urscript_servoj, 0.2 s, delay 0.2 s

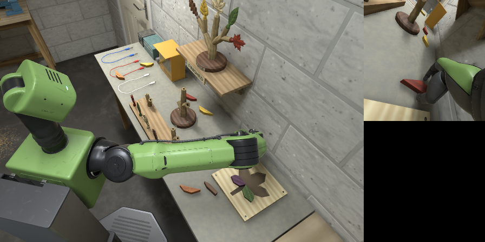R joints -50 105 78 21 78, 448 -552 34, 8 -15 -98, 89 45 0, 26, tips 15 18 124, 15 75 125, 6 43 75, -10 40 66. Torso joints 698. Base. Camera -231 -404 986, 63 13 -77, 20 -98 0
servoj([-0.8790, 1.8285, 1.3650, 0.3593, 1.3565])
rq_move(185)
set_thumb([0.015, 0.018, 0.124])
set_index([0.015, 0.075, 0.125])
set_middle([0.006, 0.043, 0.075])
set_ring([-0.010, 0.040, 0.066])
set_torso([0.698])
set_base([0.000, 0.000, 0.0000])

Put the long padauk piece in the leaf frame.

servoj([-0.8781, 1.8274, 1.3616, 0.3624, 1.3556])
rq_move(187)
set_ring([-0.010, 0.040, 0.067])
set_torso([0.691])
